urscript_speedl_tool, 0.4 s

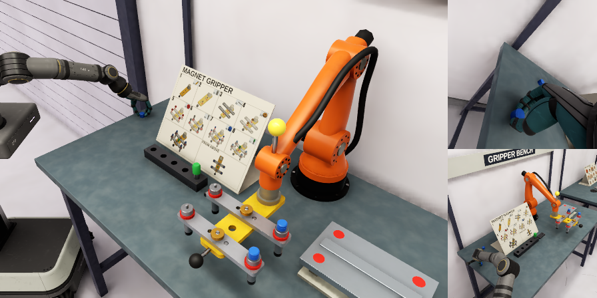R -333 766 1278, 0 100 -1, 97 1 23, 16, tips 13 25 104, 18 54 105, 4 55 105. Base. Camera 782, 1 60 80, 100 -1 0

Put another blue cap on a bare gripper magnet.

speedl(in_tool([-0.002, -0.003, -0.021, 0.00, 0.00, 0.00]), a=5)
rq_move(252)
set_thumb([0.000, 0.003, -0.001])
set_index([0.000, -0.004, 0.000])
set_middle([0.000, -0.002, -0.002])
set_base([0.000, 0.000, 0.000])
